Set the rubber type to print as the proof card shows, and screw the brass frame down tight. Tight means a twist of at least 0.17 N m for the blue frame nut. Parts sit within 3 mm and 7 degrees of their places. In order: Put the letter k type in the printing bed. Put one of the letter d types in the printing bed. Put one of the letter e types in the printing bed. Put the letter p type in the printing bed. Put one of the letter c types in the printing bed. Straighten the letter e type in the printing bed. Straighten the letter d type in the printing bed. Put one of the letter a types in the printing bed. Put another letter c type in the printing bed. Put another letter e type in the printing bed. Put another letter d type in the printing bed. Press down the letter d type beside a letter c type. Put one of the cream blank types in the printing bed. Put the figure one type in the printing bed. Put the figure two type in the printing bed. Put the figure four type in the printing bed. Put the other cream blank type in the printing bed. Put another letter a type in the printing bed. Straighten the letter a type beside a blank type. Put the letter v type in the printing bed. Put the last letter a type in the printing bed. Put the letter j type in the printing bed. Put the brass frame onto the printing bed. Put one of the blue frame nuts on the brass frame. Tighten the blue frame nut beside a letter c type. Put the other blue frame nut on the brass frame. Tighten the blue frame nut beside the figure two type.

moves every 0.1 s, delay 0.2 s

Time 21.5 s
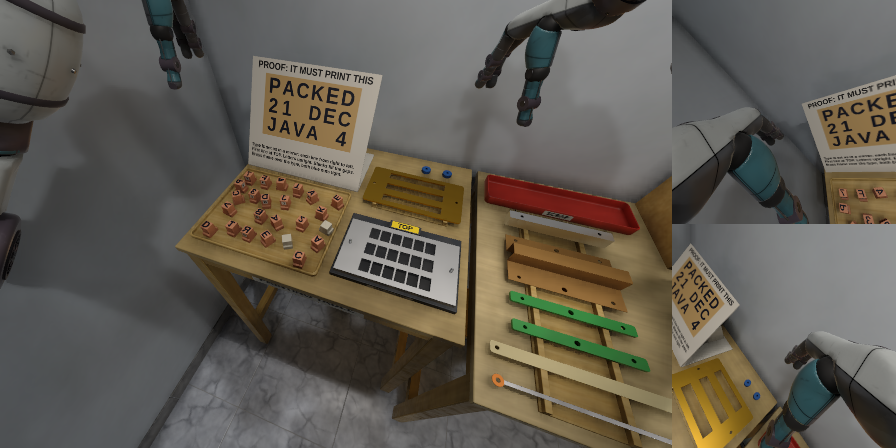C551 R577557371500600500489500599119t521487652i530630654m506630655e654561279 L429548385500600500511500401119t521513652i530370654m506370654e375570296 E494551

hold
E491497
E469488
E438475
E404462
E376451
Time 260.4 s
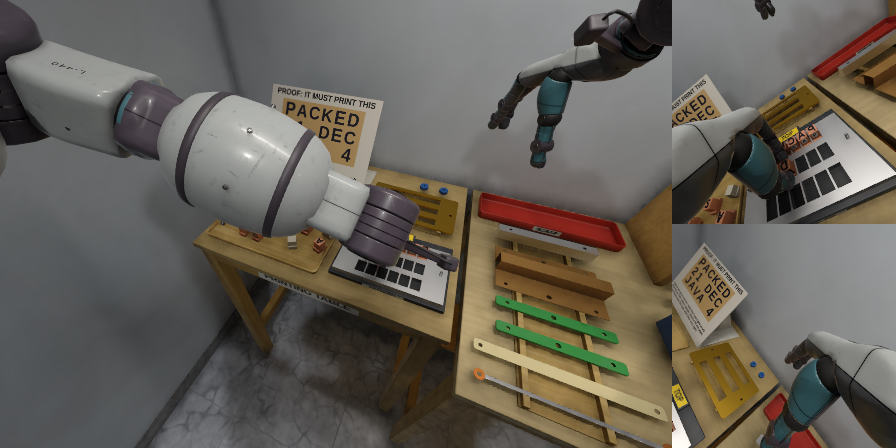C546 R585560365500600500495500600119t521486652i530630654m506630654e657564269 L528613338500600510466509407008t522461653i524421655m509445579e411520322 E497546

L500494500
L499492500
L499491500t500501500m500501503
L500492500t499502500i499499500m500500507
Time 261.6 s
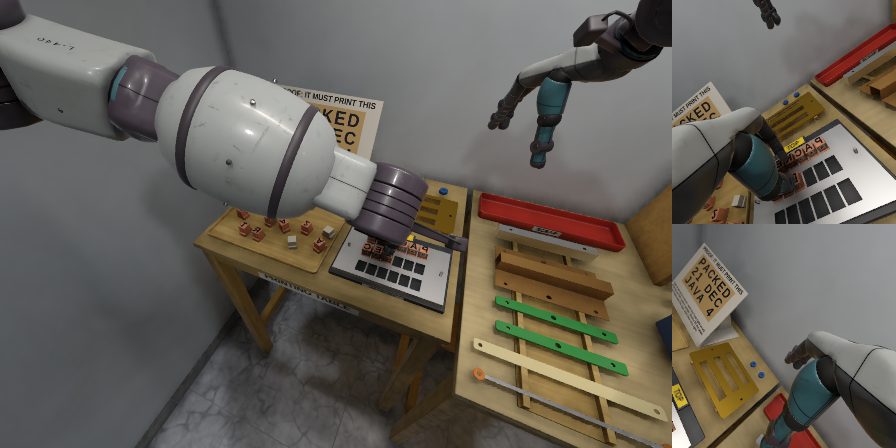C546 R585561365500600500495500600119t521486652i530630654m506630654e657564268 L530607342500600510466509406011t521464653i523420655m509446592e412515322 E497546

L501501501500500500500
hold
L500500500
hold
hold
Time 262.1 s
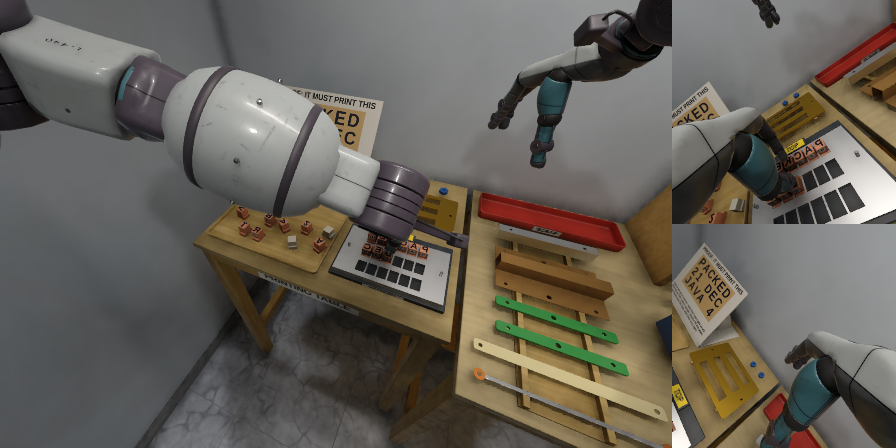C546 R585560365500600500495500600119t521486652i530630654m506630654e657564269 L531607343500600509466509406011t521464653i523420655m509446593e413515322 E497546

L500501500
L500503500
L500504501
L500503501
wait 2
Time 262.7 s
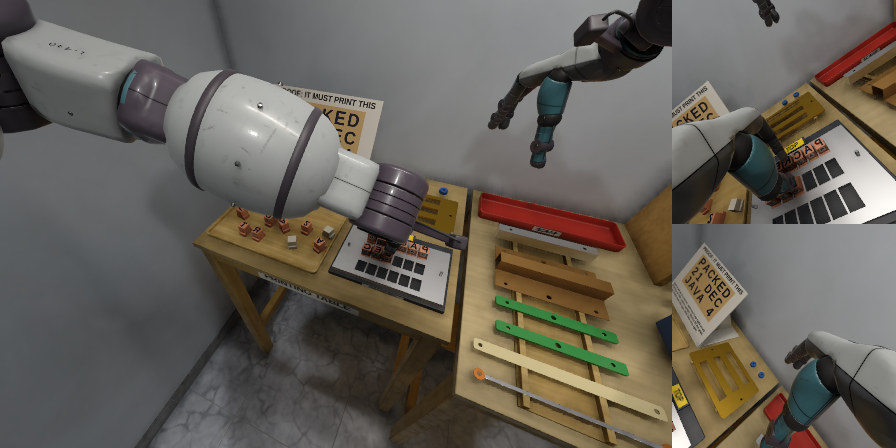C546 R585560365500600500495500600119t521486652i530630654m506630654e657564268 L531608343500600509466509406011t521464653i523420655m509446593e413516322 E497546

hold
L500498501
L499497502
L497496506
L494495510
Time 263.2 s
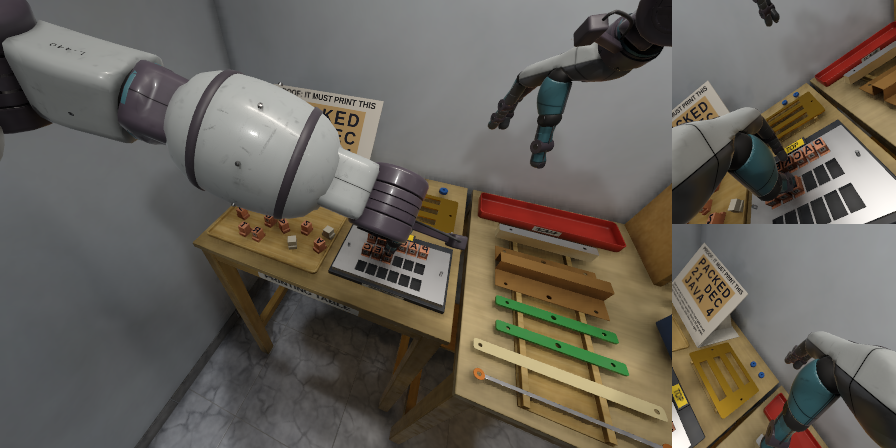C546 R585560365500600500495500600119t521486652i530630654m506630654e657564269 L530608343500600509466509406011t521464653i523420655m509446593e412516322 E497546

L492496515
L491498520e490496496
L490500522
L490499521
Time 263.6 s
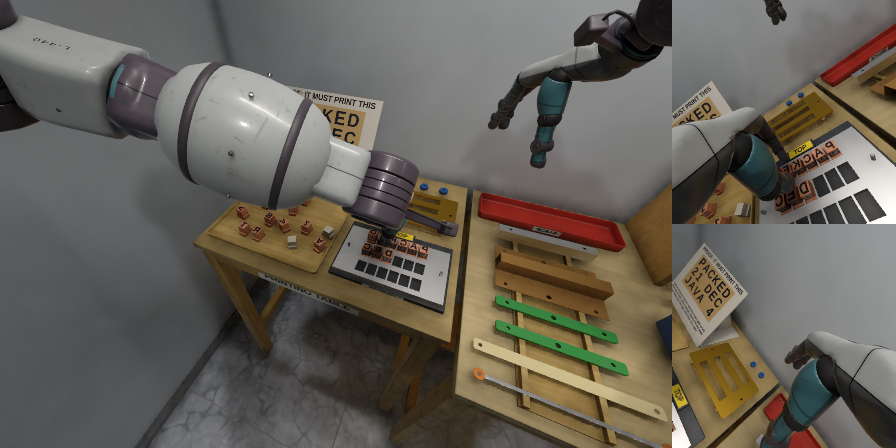C546 R585560365500600500495500600119t521486652i530630654m506630654e657564269 L528606348500600509466509406011t521464653i523420655m509446593e410516321 E497546

L492500517
L494502513
L497503508
L499503504
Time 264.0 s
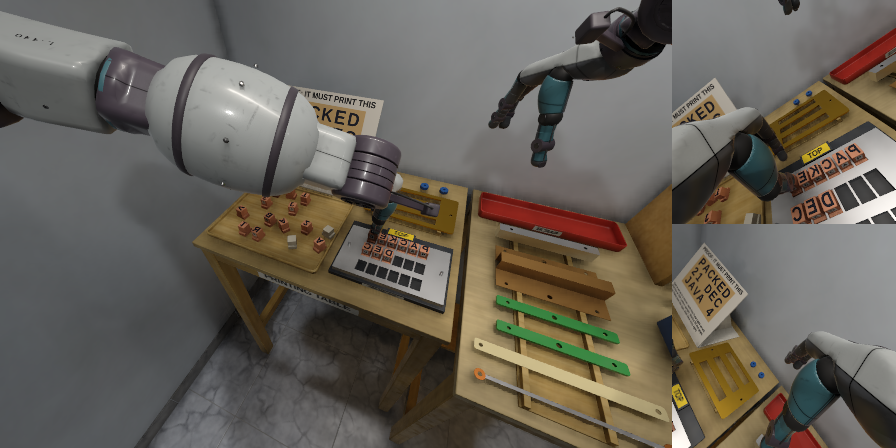C546 R585560365500600500495500600119t521486652i530630654m506630654e657564269 L524606356500600509466508406011t521464653i523420655m509446593e406515320 E497546

hold
hold
L500500500
hold
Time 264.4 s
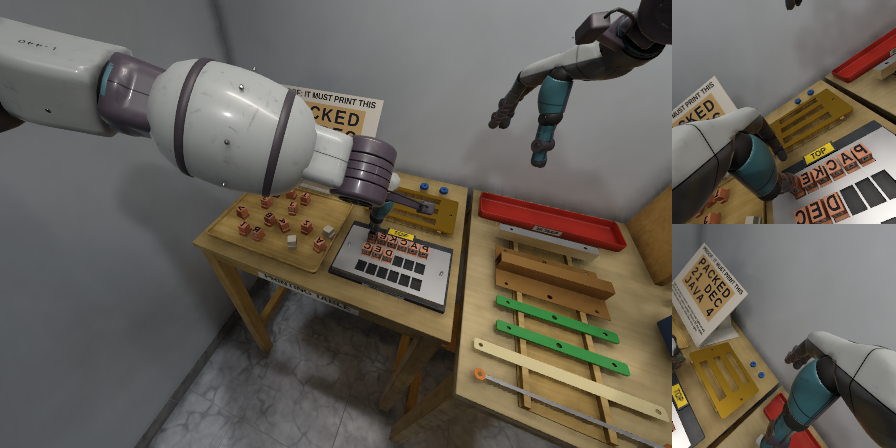C546 R585560365500600500495500600119t521486652i530630654m506630654e657564269 L524607358500600509466509406011t521464653i523420655m509446593e405516320 E497546

hold
L500501500
L500503499
L500503499
L500503498
L500503499e501498500
Re500499499 L500503499
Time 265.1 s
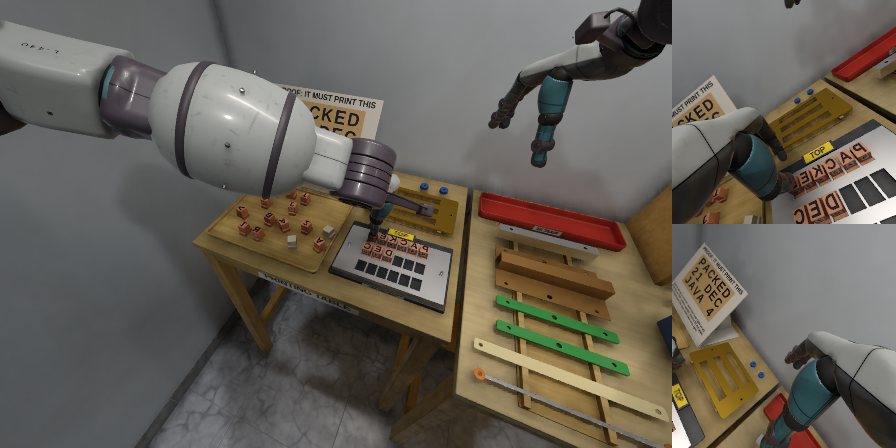C546 R585560365500600500495500600119t521486652i530630654m506630654e657564269 L524608357500600509466509406011t521464653i523420655m509446593e405517320 E497546

L500503499e501502501
Re500500500 L501500502t500503501
Lt500501501e499503500
hold
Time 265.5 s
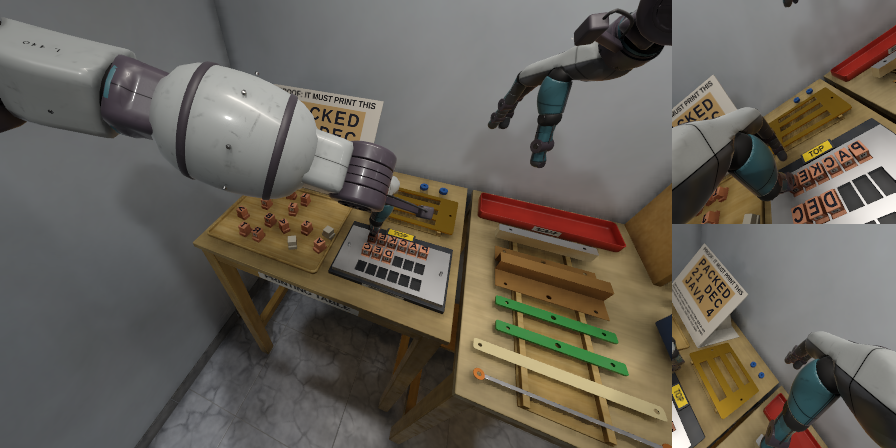C546 R585561365500600500495500600119t521486652i530630654m506630654e657564269 L524610357500600509466509406010t521463653i523420655m509446593e406518320 E497546

hold
Lt500501500
Lt500501500
L500500500
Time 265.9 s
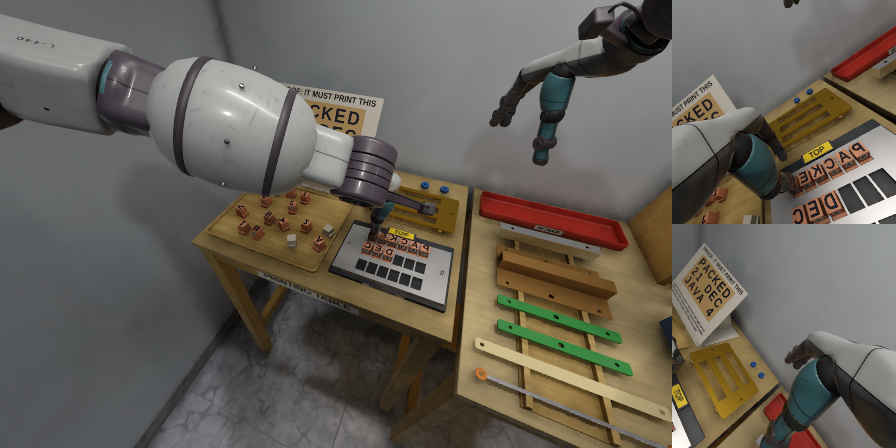C546 R585559365500600500495500600119t521486652i530630654m506630654e656564269 L524607357500600509466508406011t522464654i523420655m509446593e406515319 E497546

L500499500
L500497500
L500494500t500502500
L500492501499500500500t500501500
